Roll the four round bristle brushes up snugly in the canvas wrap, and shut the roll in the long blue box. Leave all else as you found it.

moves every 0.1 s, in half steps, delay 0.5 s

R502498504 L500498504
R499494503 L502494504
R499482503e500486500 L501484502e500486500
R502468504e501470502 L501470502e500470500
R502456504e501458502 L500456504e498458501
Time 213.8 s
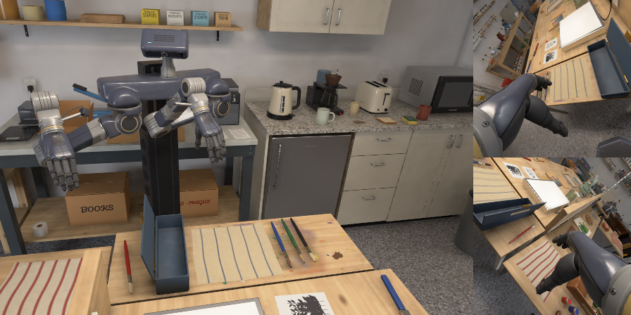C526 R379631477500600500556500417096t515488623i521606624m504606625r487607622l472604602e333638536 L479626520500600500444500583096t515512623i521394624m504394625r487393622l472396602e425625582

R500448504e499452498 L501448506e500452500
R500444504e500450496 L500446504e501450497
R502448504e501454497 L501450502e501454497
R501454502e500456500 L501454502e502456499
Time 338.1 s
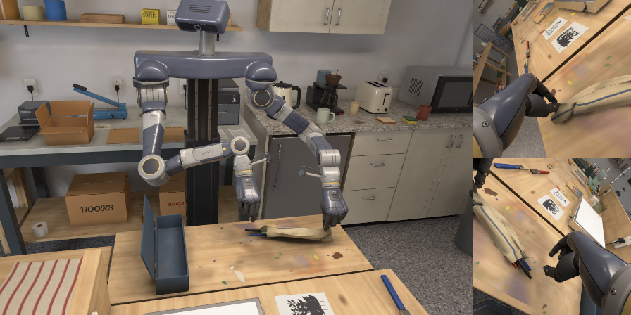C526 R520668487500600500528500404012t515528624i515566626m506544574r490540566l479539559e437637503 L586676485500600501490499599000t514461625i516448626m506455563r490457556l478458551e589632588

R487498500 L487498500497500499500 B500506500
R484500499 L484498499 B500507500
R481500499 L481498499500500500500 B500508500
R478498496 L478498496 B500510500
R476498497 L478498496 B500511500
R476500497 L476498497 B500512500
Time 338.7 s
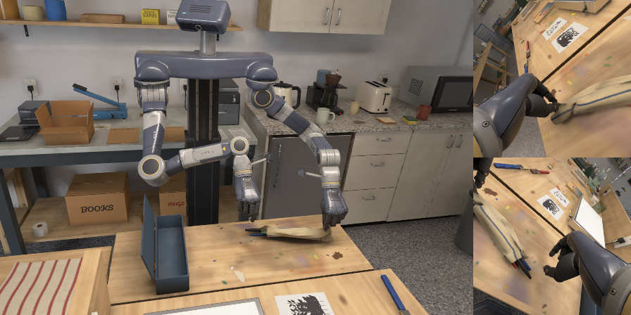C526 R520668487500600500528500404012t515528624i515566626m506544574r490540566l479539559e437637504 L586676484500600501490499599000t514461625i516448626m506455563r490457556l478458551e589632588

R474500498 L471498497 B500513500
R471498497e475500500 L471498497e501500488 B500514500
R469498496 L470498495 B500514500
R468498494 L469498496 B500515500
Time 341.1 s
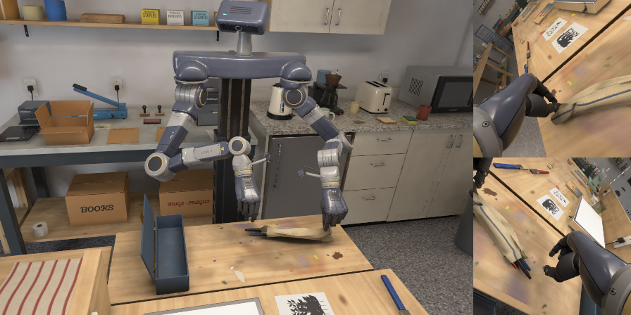C526 R520668487500600500527500404012t515528624i515566626m506544574r490540566l479539559e438643522 L586676484500600500490500599000t514461625i516448626m506455563r490457556l478458551e618639580

R491500500 L491500500
R494498501 L494498501 B500502500
R496498502
hold
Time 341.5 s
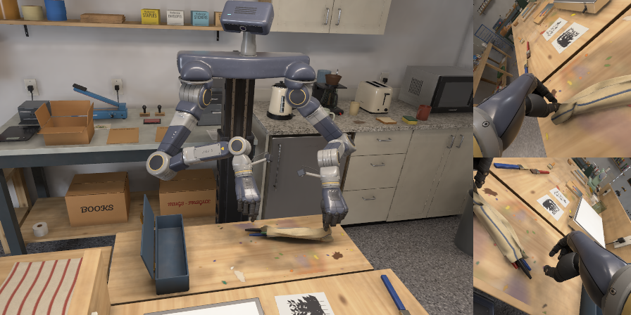C526 R520668487500600500527500404012t515528624i515566626m506544574r490540566l479539559e439644525 L586676484500600500490500599000t514461625i516448626m506455563r490457556l478458551e621640578

hold
hold
hold
hold
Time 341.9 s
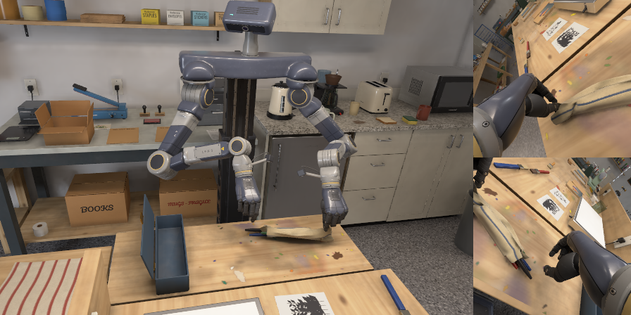C526 R520668487500600500527500404012t515528624i515566626m506544574r490540566l479539559e440644527 L586676484500600500490500599000t514461625i516448626m506455563r490457556l478458551e622640578

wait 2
R499514512500514500500t500501500
R498530522500528500500i500499500
R499538528500532500500t501505499i501494499m500500499r500500499
R498538526498532501500t500502500i500498500m500499500r500500501
R500538525498532501500t500504499i500496499m500500499r500500499
R500538525500530500500t500499500i499502500m500500501r500500501
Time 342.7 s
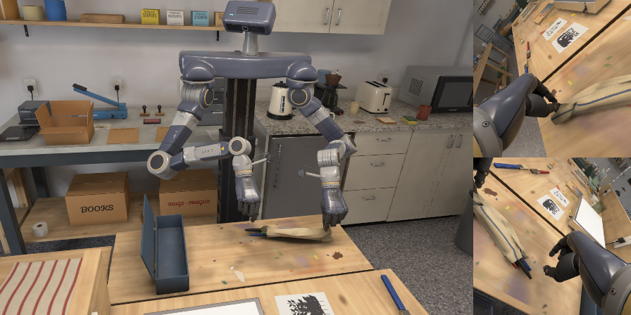C526 R520668487500600500527500404012t515528624i515566626m506544574r490540566l479539559e440644527 L586676484500600500490500599000t514461625i517448626m506455563r490457556l478458551e622640578

R498538517500522500500e515512515
R498538510500512500500
R497534504
R499530503
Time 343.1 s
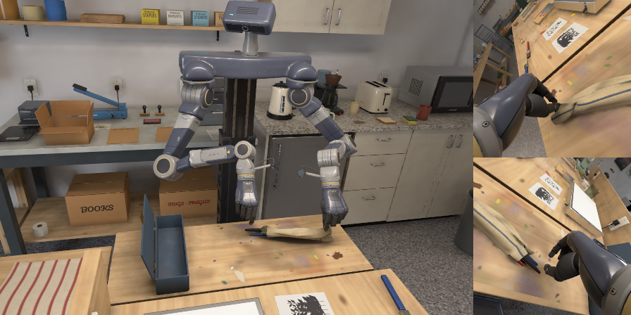C526 R520677493500600500502500400007t515531624i516562625m506543574r490540566l479539559e446650533 L586676484500600500490500599000t514461625i517448626m506455563r490457556l478458551e622640578

R498516501
R498504501
hold
Rt500503500i500497500
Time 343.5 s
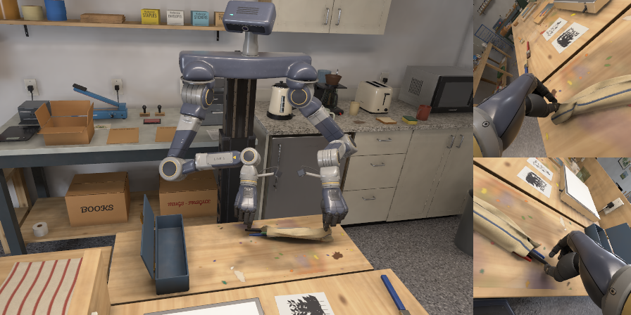C526 R520684495500600500489500401008t515530624i515564625m506544575r490540566l479539559e448652536 L586676484500600500490500599000t514461625i517448626m506455563r490457556l478458551e622640578

Rt500504500i500496500
hold
Rt500503500i501496500
Rt500503500i501496500
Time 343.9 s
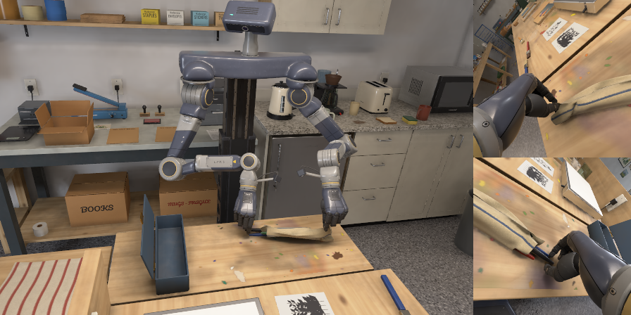C526 R520689495500600500488500401009t515530624i515564625m506544575r490540566l479539559e447653538 L586676484500600500490500599000t514461625i517448626m506455563r490457556l478458551e622640578

Ri500501500
Rt500499500i500499500
Rt500504499i500494498m500500498r500500499
Rt501509497i502488496m500500497r500500497l500500498
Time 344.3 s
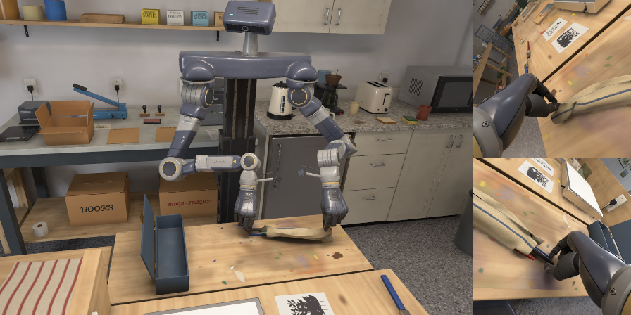C526 R520688495500600500488500401003t515534624i516560625m506544575r490540566l479539559e447653538 L586676484500600500490500599000t514461625i517448626m506455563r490457556l478458551e622640578

Rt501510497m500500497
Rt501511496i502489496m500500497r500500497l501500497
Rm500500497r500500497
Rm500500497r500500497l501501497
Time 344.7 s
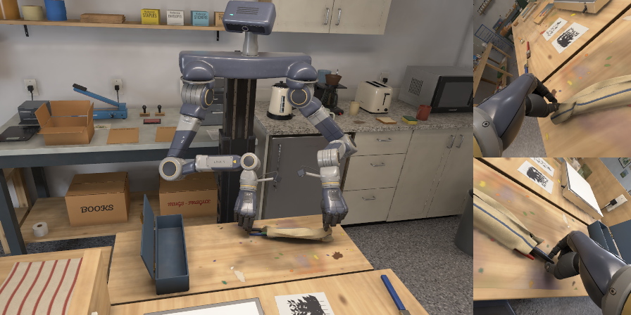C526 R520688495500600500488500401002t515534624i516559625m506544575r490540566l479539559e447653538 L586676484500600500490500599000t514461625i517448626m506455563r490457556l478458551e622640578

Rt501511497i502489496m500500497r500500497
Ri502488496m500500497r500500497l500500498
Rm500500497l500500498
Rt501512496m500500497r500501497l500500498
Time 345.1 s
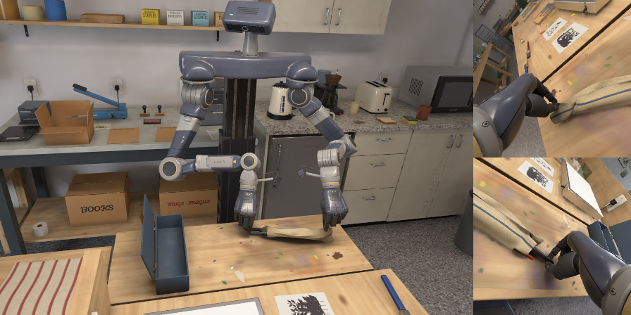C526 R520688495500600500488500401000t515536624i516557625m506544571r490540563l479539557e447653538 L586676484500600500490500599000t514461625i517448626m506455563r490457556l478458551e622640578

Rm500500497l500501498
hold
Rm500501498r500501499l500501499
hold
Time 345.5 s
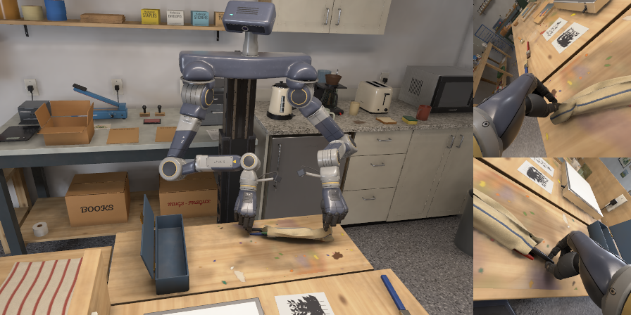C526 R520688495500600500488500401000t515536624i517557625m506544567r490540560l479540554e447653538 L586676484500600500490500599000t514461625i517448626m506455563r490457556l478458551e622640578

hold
R490500503m500500499r499501499l500501499
R480500504
R475500504
R473498505
R472498503
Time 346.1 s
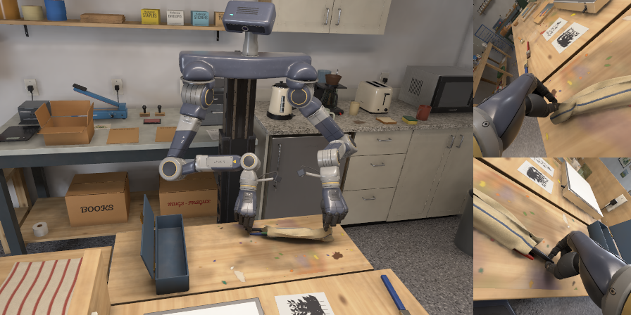C526 R520688495500600500488500401000t515536624i517557625m506545564r490541557l478541551e447653538 L586676484500600500490500599000t514461625i517448626m506455563r490457556l478458551e622640578

R470500502
R467500502
R462500500
R459498499
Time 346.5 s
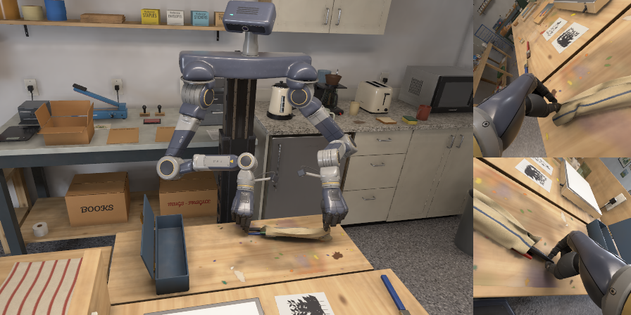C526 R517689496501600500488500401000t515536624i517557625m506545563r490542556l478542551e443652540 L586676484500600500490500599000t514461625i517448626m506455563r490457556l478458551e622640578

R461498498
R473500501
hold
hold
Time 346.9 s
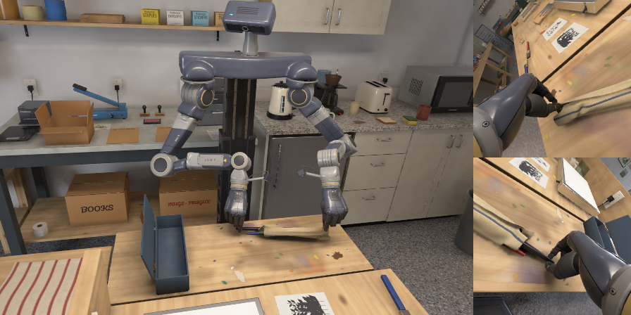C526 R511689496500600500489500401000t515536624i517557625m506545563r490542556l478542551e438651541 L586676484500600500490500599000t514461625i517448626m506455563r490457556l478458551e622640578

hold
hold
hold
hold
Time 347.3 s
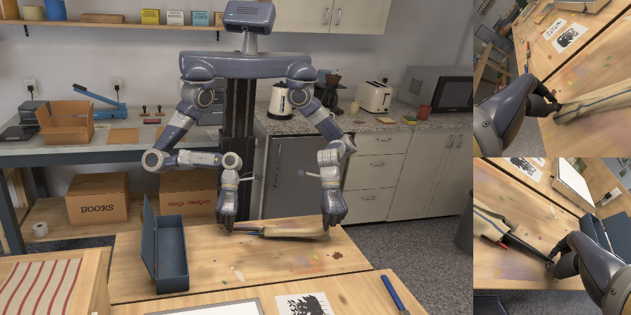C526 R503689496501600500488500401000t515536624i517557625m506545563r490542556l478542551e430647542 L586676484500600500490500599000t514461625i517448626m506455563r490457556l478458551e622640578

hold
hold
Rt503512496r500501499
hold
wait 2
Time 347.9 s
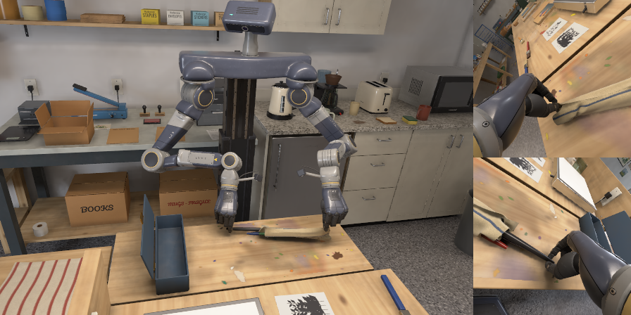C526 R503689496500600500488500401000t515536624i517557625m506545563r490542556l478542551e430647542 L586676484500600500490500599000t514461625i517448626m506455563r490457556l478458551e622640578

hold
Re497488481
Re488470452
Re488456434
Re492448429
Re497444429
Re502440431
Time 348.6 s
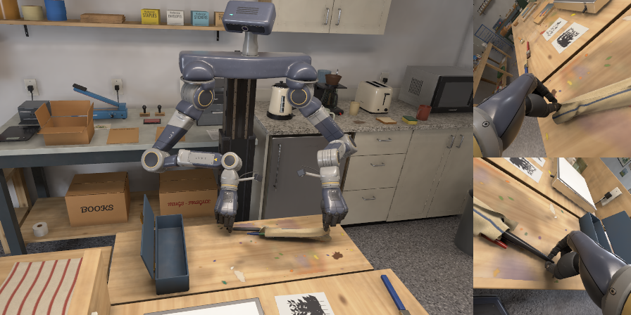C526 R503689496500600500489500401000t516536624i517557625m506545563r490543556l478542550e430647542 L586676484500600500490500599000t514461625i517448626m506455563r490457556l478458551e622640578

Re508438433
Re514436436
Re520436440
Re518452457
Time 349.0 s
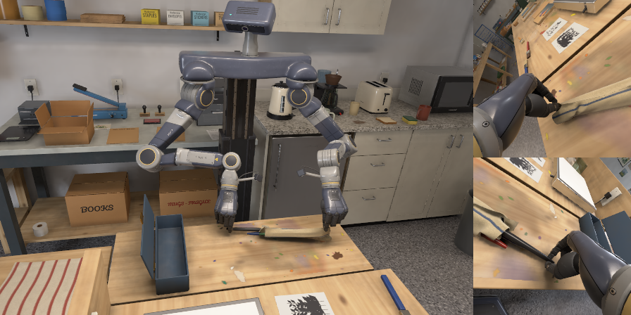C526 R503689496500600500488500401000t516536624i517557625m506545563r490543556l478542550e427635526 L586676484500600500490500599000t514461625i517448626m506455563r490457556l478458551e622640577

hold
hold
hold
hold
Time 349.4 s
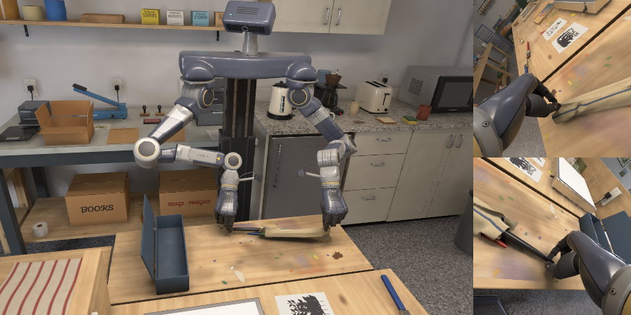C526 R503689496500600500488500401000t516536624i517557625m506545563r490543556l478542550e429625515 L586676484500600500490500599000t514461625i517448626m506455563r490457556l478458551e622640578

hold
hold
hold
hold
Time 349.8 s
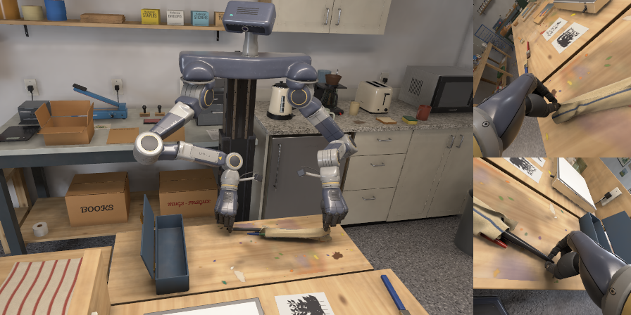C526 R503689496500600500488500401000t516536624i517557625m506545563r490543556l478542550e431619510 L586676484500600500490500599000t514461625i517448626m506455563r490457556l478458551e622641578

hold
R477496490500494500500 L505500504
R455494479500488500500 L513500507
R444494475500486500500e443442516 L515498508
R446496474500486500500 L515498508
R449494468500486500500 L516500509
R455494462500486500500 L516502509
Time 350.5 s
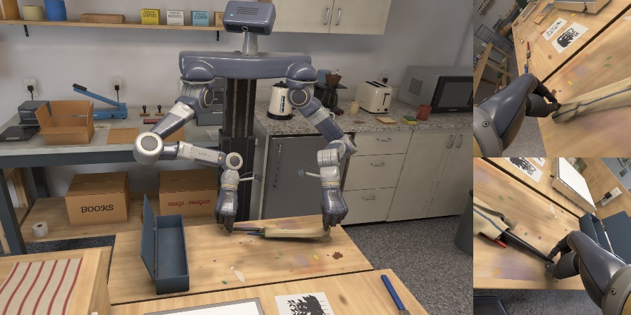C526 R501688495500600500490500400000t516536624i517557625m506545563r490543556l478542550e429618511 L586676485500600500490500599000t514461625i517448626m506455563r490457556l478458551e622641578

R460494458500484500500e471446513 L515500508
R465494455500482500500e479442507 L515500508
R468492451500482500500
R471492454499482498500 L504498503
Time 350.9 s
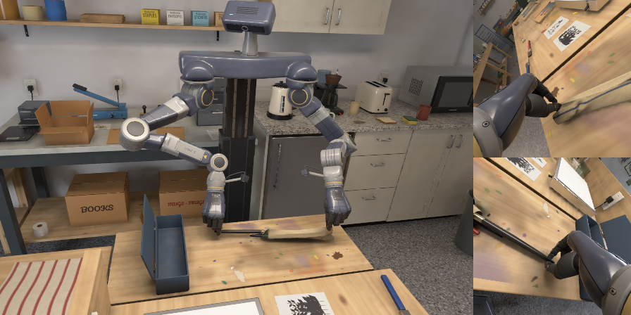C526 R490688488500600500501500400000t516536624i517557625m506545563r490543556l478542550e417606515 L590676486500600500490500599000t514461625i517448626m506455563r490457556l478458551e623640581

R482494474
hold
R501498502
hold
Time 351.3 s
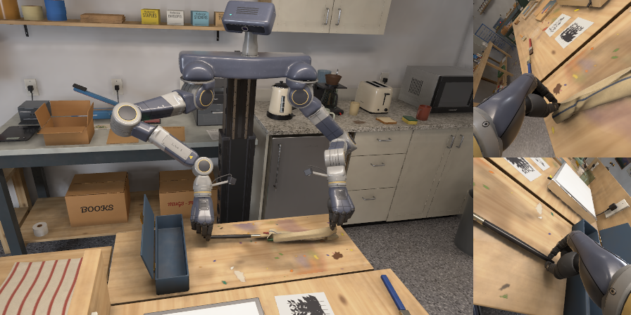C526 R483687480500600500512500401000t516536624i517557625m506545563r490543556l478542550e413597517 L592676487500600500490500599000t514461625i517448626m506455563r490457556l478458551e623640583

hold
hold
hold
R501500502 L501500502
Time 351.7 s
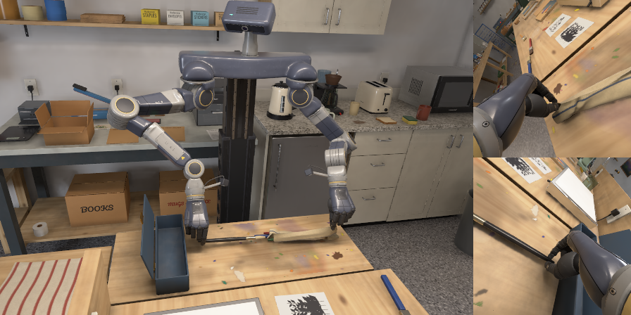C526 R480686474500600500518500402000t516536624i517557625m506545563r490543556l478542550e411591518 L593676487500600500490500599000t514461625i517448626m506455563r490457556l478458551e624640583

hold
hold
hold
hold
R508488476500484500500
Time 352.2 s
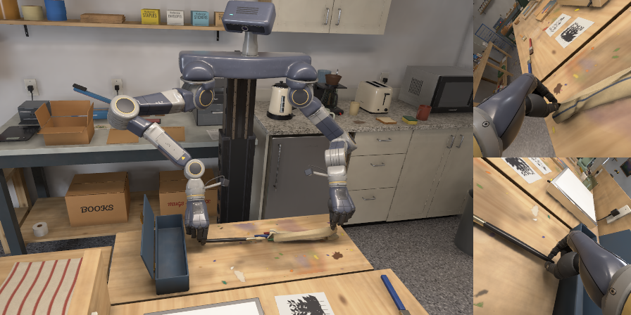C526 R480686474500600500518500402000t516536624i517557625m506545563r490543556l478542550e411591518 L593676487500600500490500599000t514461625i517448626m506455563r490457556l478458551e624640583

R514480450500468500500e531436465
R516478444500462500500e539430463 Le502498499
R514482454500462500500e541440470
R513486464500464500500e544446472
R509488470500464500500e549448472
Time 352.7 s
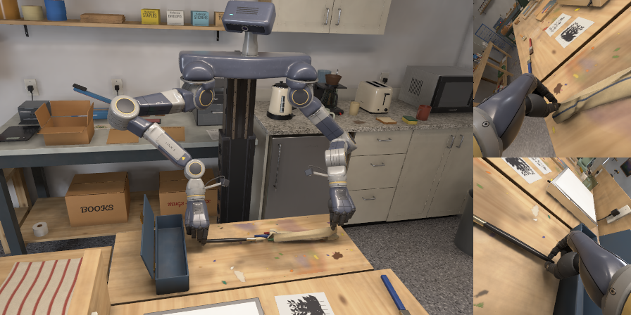C526 R480686474501600500520500402000t516536624i517557625m506545563r490543556l478542550e411592518 L593676487500600500490500599000t514461625i517448626m506455563r490457556l478458551e624640583

R508494477499464498500e551456473
R508496477497464499500
R509498482499464498500
R509498484500464500500e522500486
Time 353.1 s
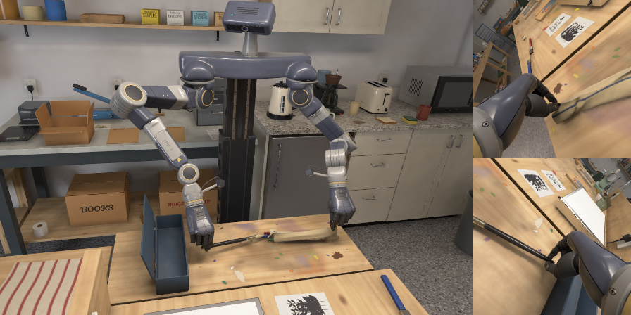C526 R483682462500600500546500411000t516536624i517557625m506545563r490543556l478542550e418578511 L593677487500600500490500599000t514461625i517448626m506455563r490457556l478458551e624640583

R506500486500464500500
R504504486501462502500
R506504486500464500500e510526488
R508504485500464500500e503534492
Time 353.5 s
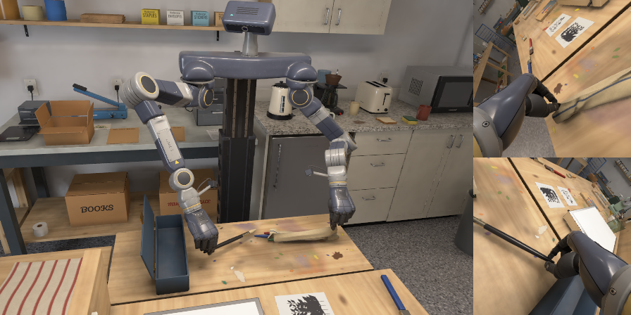C526 R485681456500600499569499427000t516536624i517557625m506545563r490543556l478542550e429569505 L593676487500600500490500599000t514461625i517448626m506455563r490457556l478458551e624640583

R507506487500464500500e501538493
R507506487500464500500e504542491 L499498503
R507506487499464498500e508546489
R507508487499464498500e514548488
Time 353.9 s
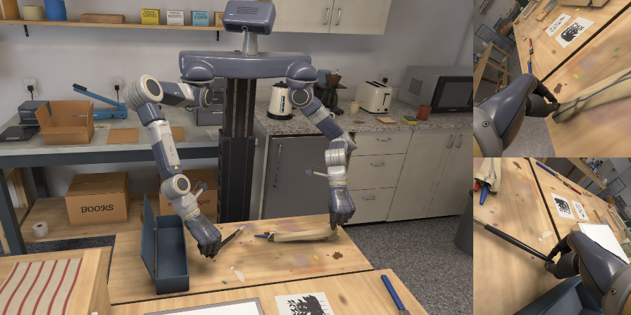C526 R487682453500600500586500449000t516536624i517557625m506545563r490543556l478542550e433570503 L593676487500600500490500599000t514461625i517448626m506455563r490457556l478458551e624640583

R508508489500464500500t501512496e517550489
R508510489500464500500e521554489 Le499502498
R505510488500464500500e528554490
R506512490500466500500e536554488
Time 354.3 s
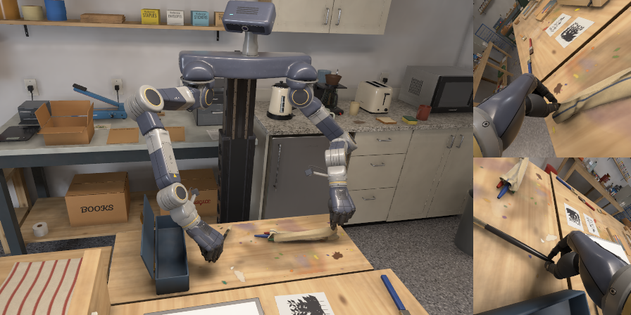C526 R489683449500600500597500478000t516536624i517557625m506545563r490543556l478542550e433580501 L593676487500600500490500599000t514461625i517448626m506455563r490457556l478458551e624640584

R506520495500474500500e533552494
R504526498500484500500t500509497i501490497e528548497
R500518500t500503499i500497499e519532497
Rt500499500i500501500
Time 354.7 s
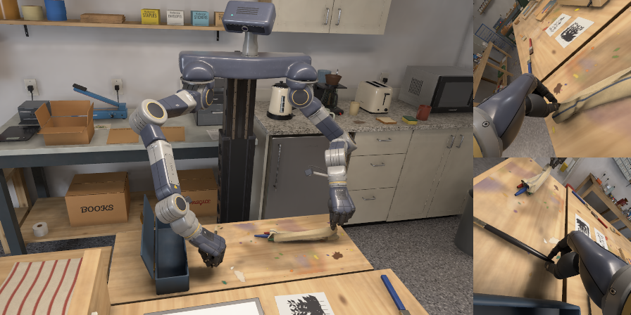C526 R490685446501600500600499502000t516536624i517557625m506545563r490543556l478542550e436588499 L593676487500600500490500599000t514461625i517448626m506455563r490457556l478458551e624640583

R498498501498500501500t500498500i500502500
R499498503t500497500i500503500
hold
hold
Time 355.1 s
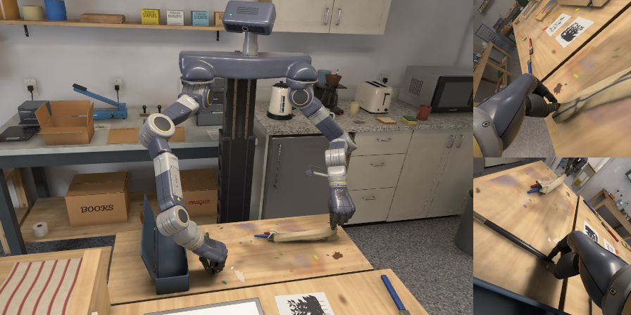C526 R491690445501600500598499519000t516536624i516558625m506545563r490543556l478542550e443600498 L593677487500600500490500599000t514461625i517448626m506455563r490457556l478458551e623640584

Rt500498500i500502500m500499505r500498504l500498504
R499492503
R504470507500506500500r500499504
R507448514500514500500i499501500m500500505r500499504l501499504
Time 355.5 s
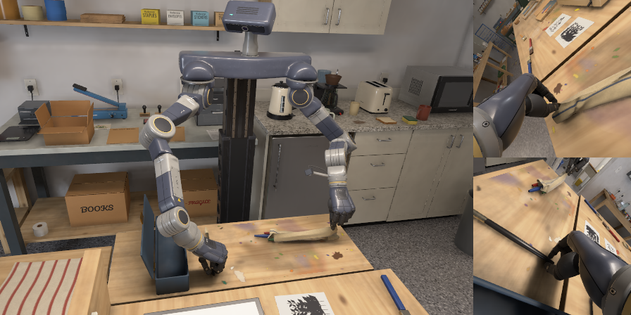C526 R491690445500600500598500519005t516533624i516561625m506545563r490543556l478542550e442600498 L593677487500600500490500599000t514461625i517448626m506455563r490457556l478458551e623640584

R513456525500524500500m500500505r500499504l501499504
R518478534500532500500m500500505r500499505l501499504
R521490536500536500500r500500502
R522492534500538500500t500499501m500500502r500500502
R522492534499538498500l500500501
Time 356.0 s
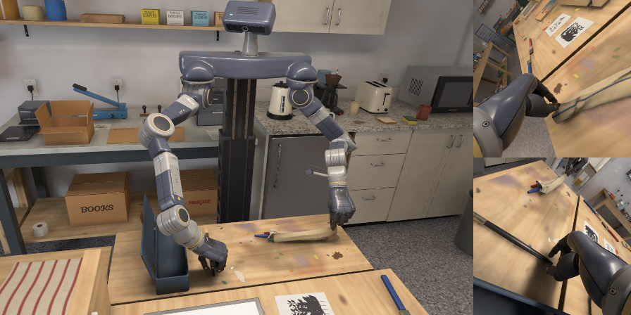C526 R491688445500600500599500517007t516531624i516563625m506544567r490541559l478540554e441597498 L593677487500600500490500599000t514461625i517448626m506455563r490457556l478458551e623640584

R523492535499538498500
R522492538500538500500r500500501
R523492535500538500500
R523494535500538500500
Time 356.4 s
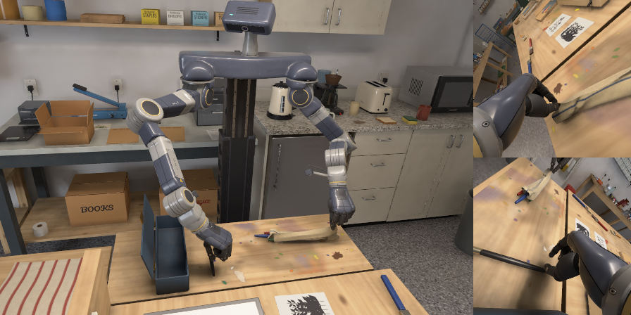C526 R495682452499600500600500491007t516531624i515563625m507544573r490540564l479539559e431585502 L593676487500600500490500599000t514461625i517448626m506455563r490457556l478458551e623640584

R523494535500536500500
R522492534499534498500
R520492530499534498500e547468491
R519494531500534500500e541478492
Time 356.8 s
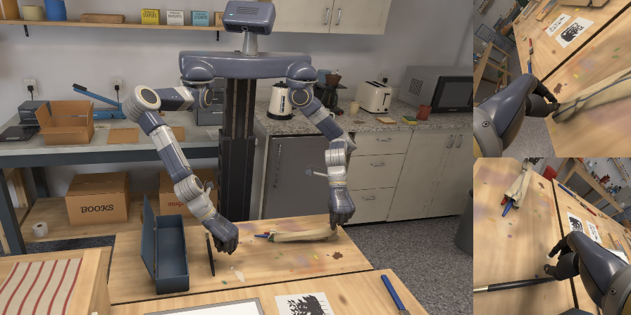C526 R500680458500600500594500466008t515530625i515563625m507544574r490540565l478539559e431577502 L593676487500600500490500599000t514461625i517448626m506455563r490457556l478458551e623640583

R519494533501536502500e535488493
R520494534500538500500e526500493
R521494536500538500500t500499500i500501500e516512492
R521494536500538500500e508526489
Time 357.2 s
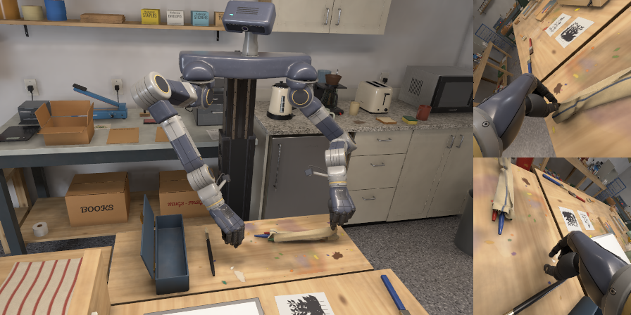C526 R505679466501600500581500442008t515530625i515563625m507544574r490540566l478539559e440566500 L593677487500600500490500599000t514461625i517448626m506455563r490457556l478458551e623640583

R521494536500538500500e502540487
R521494536500538500500e498556488
R520494534499536503500e498568488
R520492534499536503500e513558486
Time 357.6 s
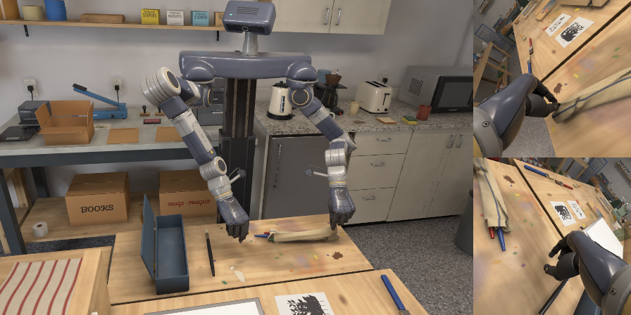C526 R510678473501600500559499420008t515530625i515563625m507544574r490540566l478539559e448564499 L593677487500600500490500599000t514461625i517448626m506455563r490457556l478458551e623640583

R520492534500538500500e535540486
R523494535500538500500e549532486
R523494535500538500500e553534488
R515496524500526500500e539520493
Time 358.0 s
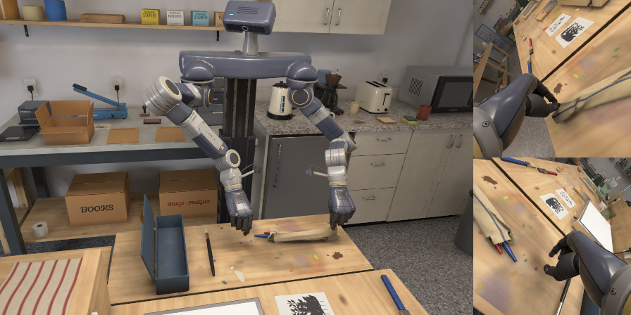C526 R514677480501600500537500407009t515529625i515564625m507544574r490540566l478539560e447572497 L593677487500600500490500599000t514461625i517448626m506455563r490457556l478458551e623640583

R504498512e517506498
R497500504498502501500
hold
R498498501500500500500
